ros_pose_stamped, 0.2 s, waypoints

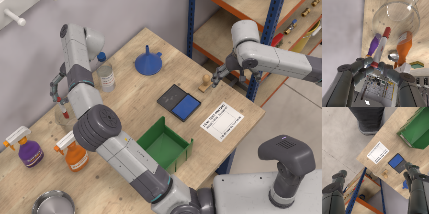R 487 53 1205, 0 0 -100, 0 100 0, 126, tips 0 -75 146, 12 74 147, -12 74 147. L 488 651 1151, -48 55 -69, -50 -81 -30, 9, tips 0 14 145, 12 -14 147, -12 -10 146. Camera -355 321 2529, 50 -1 -87, -5 -100 -2
right_pose: {position: {x: 0.4873, y: 0.0531, z: 1.2053}, orientation: {x: 0.000, y: -1.000, z: 0.001, w: 0.001}}
right_gripper: {position: 0.1261}
right_thumb: {thumb_x: 0.0000, thumb_y: -0.0749, thumb_z: 0.1456}
right_index: {index_x: 0.0115, index_y: 0.0736, index_z: 0.1467}
right_middle: {middle_x: -0.0115, middle_y: 0.0736, middle_z: 0.1467}
left_pose: {position: {x: 0.4883, y: 0.6509, z: 1.1507}, orientation: {x: -0.898, y: 0.193, z: 0.318, w: 0.237}}
left_gripper: {position: 0.0088}
left_thumb: {thumb_x: 0.0000, thumb_y: 0.0142, thumb_z: 0.1451}
left_index: {index_x: 0.0115, index_y: -0.0135, index_z: 0.1468}
left_middle: {middle_x: -0.0115, middle_y: -0.0099, middle_z: 0.1458}

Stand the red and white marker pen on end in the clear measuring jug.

right_pose: {position: {x: 0.4873, y: 0.0531, z: 1.2052}, orientation: {x: 0.000, y: -1.000, z: 0.001, w: 0.001}}
left_pose: {position: {x: 0.4884, y: 0.6508, z: 1.1055}, orientation: {x: -0.899, y: 0.195, z: 0.315, w: 0.232}}
left_gripper: {position: 0.0000}
left_thumb: {thumb_x: 0.0000, thumb_y: 0.0120, thumb_z: 0.1438}
left_index: {index_x: 0.0115, index_y: -0.0103, index_z: 0.1456}
left_middle: {middle_x: -0.0115, middle_y: -0.0115, middle_z: 0.1457}
